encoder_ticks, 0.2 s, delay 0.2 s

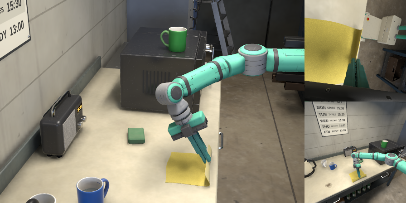R joints 8 87 -97 57 114 -103 -39, 635 249 50, -51 0 -86, -86 -1 51, 2. Camera 633 1538 852, 14 -90 -42, -99 -16 2
2134,3038,949,2700,3350,881,1600,2

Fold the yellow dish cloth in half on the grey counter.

2033,3032,950,2459,3322,821,1469,0
